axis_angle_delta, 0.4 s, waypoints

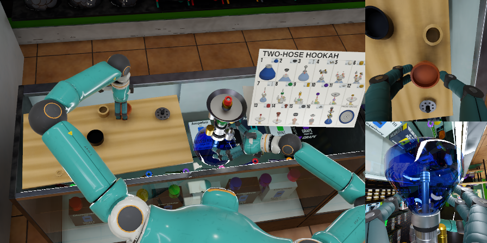R 409 31 84, 9 90 -42, -100 8 -2, 93, tips 0 -56 145, 12 61 147, -12 48 146. L 456 399 65, 0 1 -100, 97 23 1, 52, tips 0 34 146, 12 -34 147, -12 -36 147. Base. Camera -257 95 1190, 54 6 -84, 22 -97 7

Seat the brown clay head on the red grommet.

right position: -0.2 0.2 -0.6; rotation: -0.57 0.76 0.31 0.8; gripper: 7.8; thumb: 0.0 0.7 0.1; index: 0.0 -0.3 0.1; middle: 0.0 -0.4 0.0
left position: 0.0 0.0 1.3; gripper: 3.2; thumb: 0.0 -1.9 -0.5; index: 0.0 1.6 -0.3; middle: 0.0 1.7 -0.3
base: 0.0 0.0 0.0
